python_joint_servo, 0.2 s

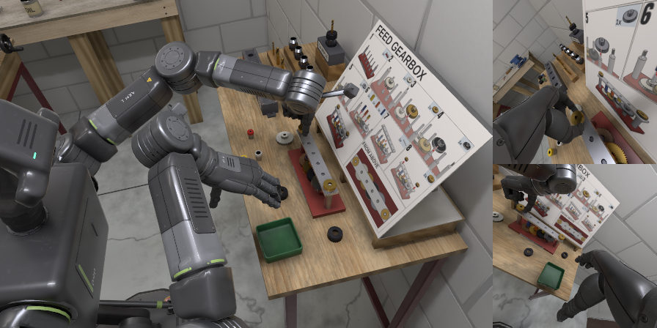R joints 118 15 -68 107 -103 111 -94, 437 10 211, 0 0 -100, 100 0 0, 96, tips 15 -12 123, 21 106 124, 4 106 125, -13 107 122, -28 104 102. L joints 123 24 -113 65 82 -106 116, 626 279 111, 0 0 -100, -9 -100 0, 13, tips 15 -27 124, 16 -65 125, 7 -45 63, -10 -42 56, -22 -42 51. Torso joints 180. Base. Camera 440 -418 782, 2 67 -74, 98 -14 -10
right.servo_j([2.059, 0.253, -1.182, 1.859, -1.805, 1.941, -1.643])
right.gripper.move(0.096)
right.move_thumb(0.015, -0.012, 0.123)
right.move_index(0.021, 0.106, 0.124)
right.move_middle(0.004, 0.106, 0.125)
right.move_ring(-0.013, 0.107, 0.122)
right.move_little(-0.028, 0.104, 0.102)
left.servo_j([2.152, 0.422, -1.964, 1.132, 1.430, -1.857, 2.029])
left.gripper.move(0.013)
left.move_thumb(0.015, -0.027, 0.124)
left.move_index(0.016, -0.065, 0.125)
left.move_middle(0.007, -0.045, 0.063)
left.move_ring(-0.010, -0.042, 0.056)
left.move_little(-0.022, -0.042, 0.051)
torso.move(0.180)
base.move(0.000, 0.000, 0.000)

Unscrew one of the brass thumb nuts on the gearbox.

right.servo_j([2.058, 0.254, -1.183, 1.861, -1.805, 1.941, -1.642])
left.servo_j([2.136, 0.385, -1.959, 1.057, 1.448, -1.905, 2.067])
left.gripper.move(0.000)
left.move_thumb(0.017, -0.040, 0.121)
left.move_index(0.017, -0.052, 0.121)
left.move_little(-0.021, -0.042, 0.050)
